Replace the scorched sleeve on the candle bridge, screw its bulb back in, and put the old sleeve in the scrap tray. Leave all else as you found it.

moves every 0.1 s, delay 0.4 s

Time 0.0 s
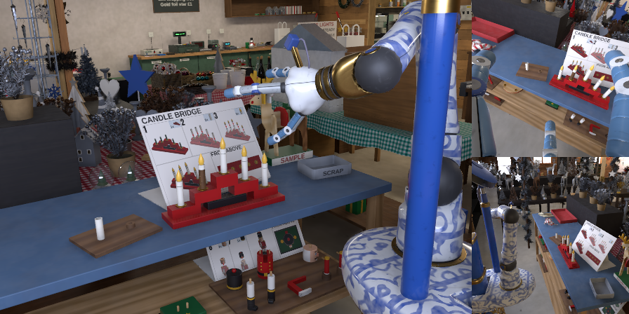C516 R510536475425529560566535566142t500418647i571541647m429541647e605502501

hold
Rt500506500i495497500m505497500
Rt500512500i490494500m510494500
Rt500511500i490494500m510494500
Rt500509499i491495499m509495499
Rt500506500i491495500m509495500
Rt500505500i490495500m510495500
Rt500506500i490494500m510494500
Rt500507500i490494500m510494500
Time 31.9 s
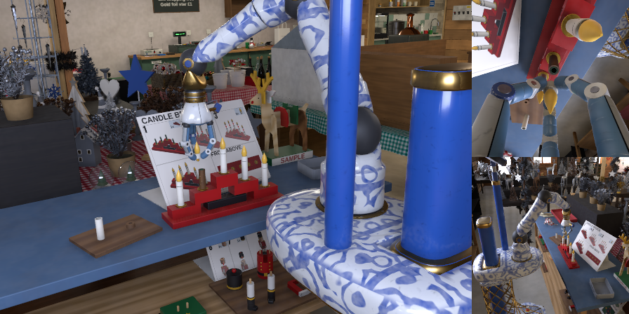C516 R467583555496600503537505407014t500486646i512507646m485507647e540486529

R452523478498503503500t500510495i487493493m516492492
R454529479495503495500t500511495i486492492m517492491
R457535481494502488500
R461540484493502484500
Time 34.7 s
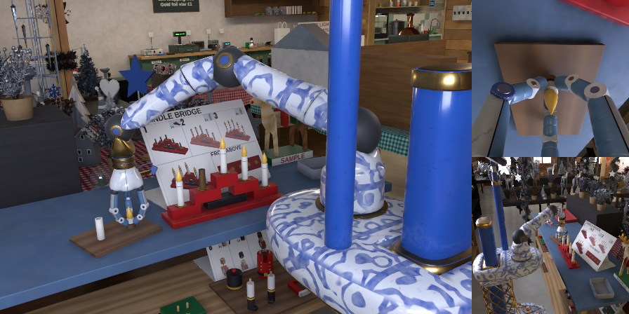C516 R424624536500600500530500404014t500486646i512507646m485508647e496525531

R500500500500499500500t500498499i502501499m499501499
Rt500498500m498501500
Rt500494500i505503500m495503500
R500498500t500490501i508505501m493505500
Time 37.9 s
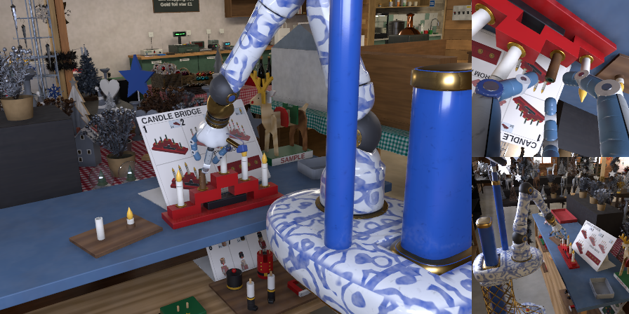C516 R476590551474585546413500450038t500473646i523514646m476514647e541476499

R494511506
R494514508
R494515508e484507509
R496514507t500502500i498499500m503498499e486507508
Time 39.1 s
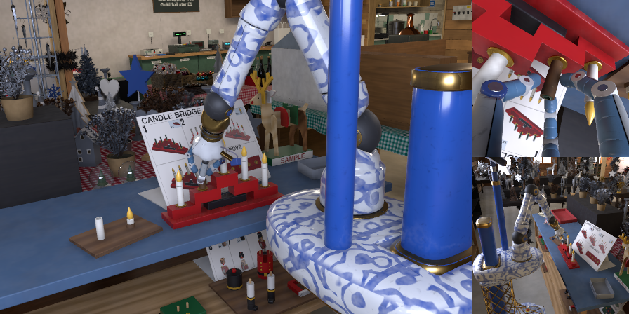C516 R472600556474585546413500450027t500479646i518511646m482511647e529481504

R500498500t500502500i500500499m501500500
R500493500t500503498i495497497m505498497
R500486500t500506497i491495495m509495495
R500478500t500507497i489494495m510494495
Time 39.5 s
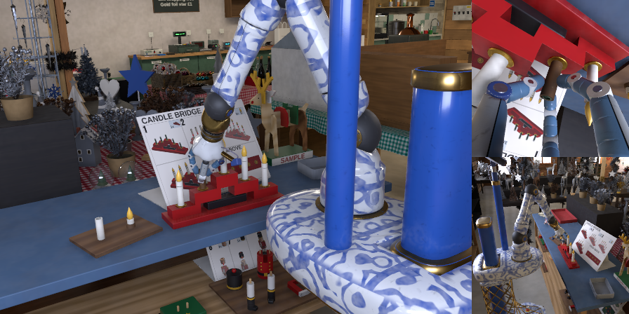C516 R472600556474585546413500450019t500483647i515509647m485508647e529481504

R500471500m508494495
R500468500500499499500t500507497i490494495m509494495
R497469499500497498500t500508496i489494495
R486471493501492497500i490493495
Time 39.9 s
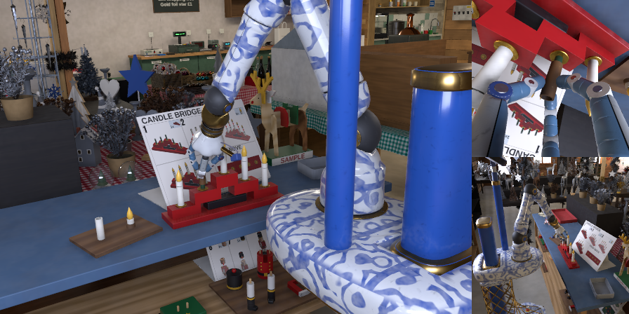C516 R472594556474585546413500450016t500483646i515508646m487508646e535479503

R475475486501486495500
R474485479500482495500t500507497i493494496m507495496
R478495475498479495500t500506497i494495496m505496497
R485503474497478495500t500507497i493494496m506495497
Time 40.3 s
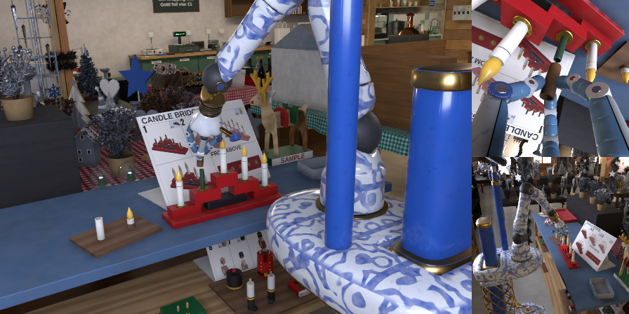C516 R469580555473585545416503445015t500484646i513508646m488507646e543476500

R491509473496478495500i491494495m507494496
R498516474495477495500t500508496m508494495
R503522477495476494500
R507529481495473493500i491493495m508495496
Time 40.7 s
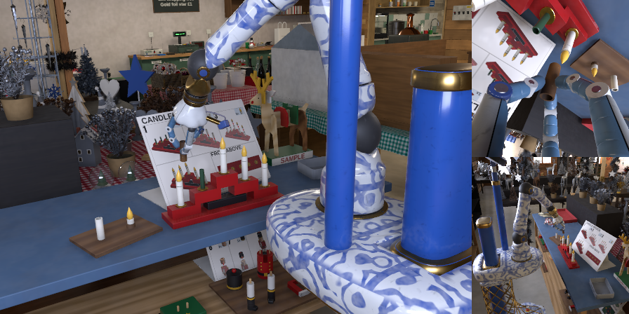C516 R460577544468588535437508423016t500483646i514508646m487507646e543476500

R511535485494471492500t500507497i493494496m506496497
R513540490494470492500t500508497i492493496m506495497
R513543494494470493500t500508496i491493495m507494496
R509543496496475495500
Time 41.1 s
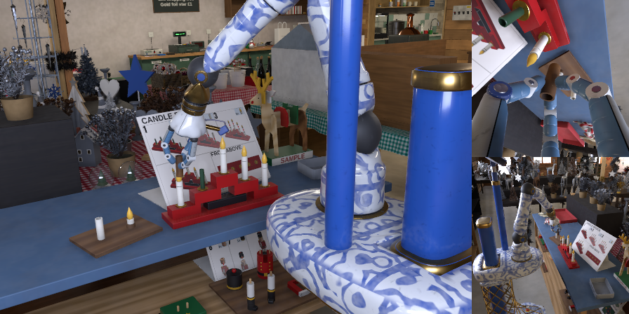C516 R460587533468593517470507405015t500483646i514508646m488507645e541477505

R505540498499481497500t500509496
R501530498501489499500
R499518499
R499508499
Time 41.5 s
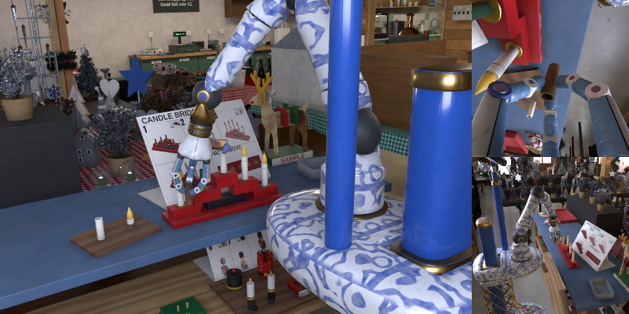C516 R465606530475597498512501401015t500483646i514507646m488507645e534484521

Rt500507497i493494496m505495498
Rt500506498i495495497m503496499
Rt500506497
R500500500m504496498
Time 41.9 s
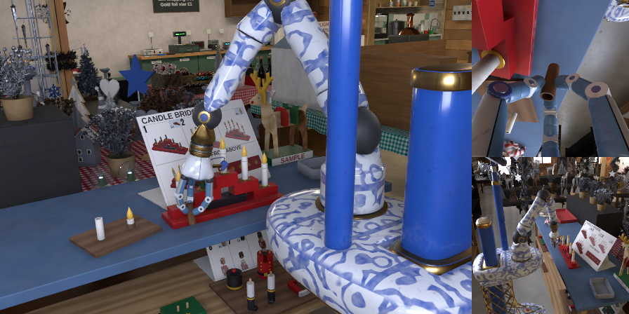C516 R465615529476597497522502403015t500483646i514507646m488507645e528489526

hold
R500500501500500501500
R500501501500500502500
R501502500499500504500
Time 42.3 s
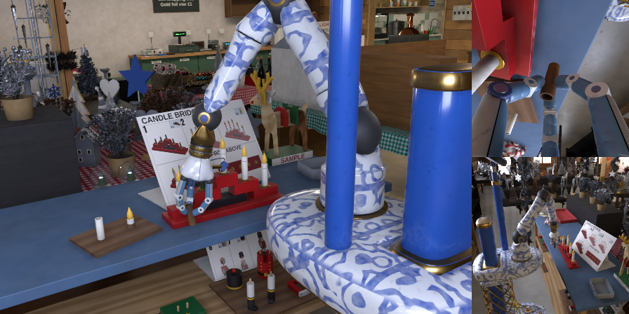C516 R465615529476597497522502402016t500483646i514507646m487507646e528489526

R501504501499500507500
R501507502499500508500
R501510501499500505500
R501511500
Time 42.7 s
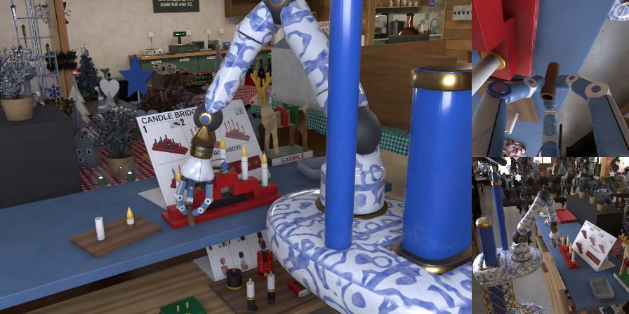C516 R465616529473596496522502402016t500483646i514507646m487507646e529489527

R501509500
R500505499t500507497i494495496m505495497
R500502500i494494496
Rt500508497
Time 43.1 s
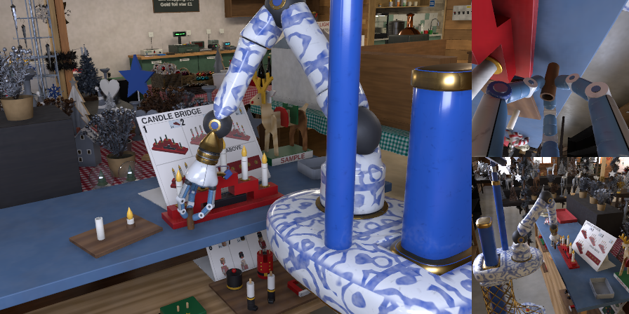C516 R465620530466594495522503402016t500483646i514507646m487507646e528492530

hold
Rm506495497
Rt500504498i497497498m503498498
Rt500500499i499500500m501500500
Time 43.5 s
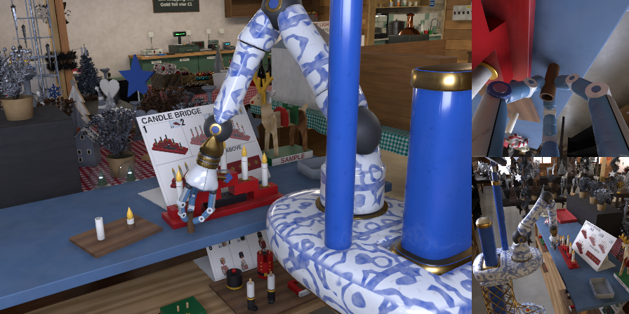C516 R465621529466594495522503402016t500483646i514507646m487507646e527492530

Rt500499500i501500500m499500500
Rt500498500i502501500m498501500
Rt500498500i502501500m498501500
Rt500497500i503501500m497501500
Rt500494500i506504500m493504500
Ri506504500m493505500
R500496500
R500489500
R498477499
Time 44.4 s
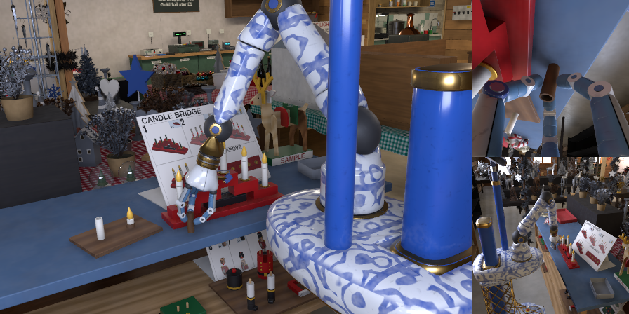C516 R465621529466594495522503402025t500478646i517509646m483509646e527492530

R495464498500501501500
R485458495502502503500
R470458490504503505500
R456464488505505505500
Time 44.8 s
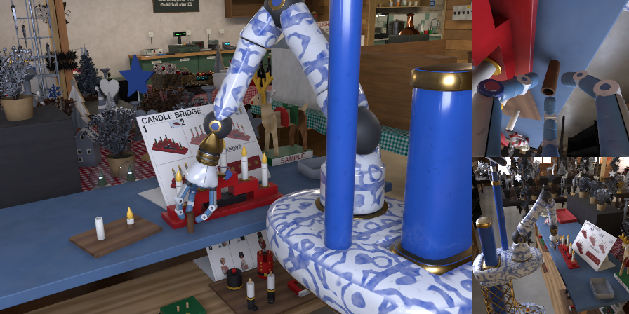C516 R465616529466594495522503402035t500475646i522512646m478513646e531490529

R447473488505506503500
R441482488503505497500
R438490489500505489500
R441498491498505484500e443537502
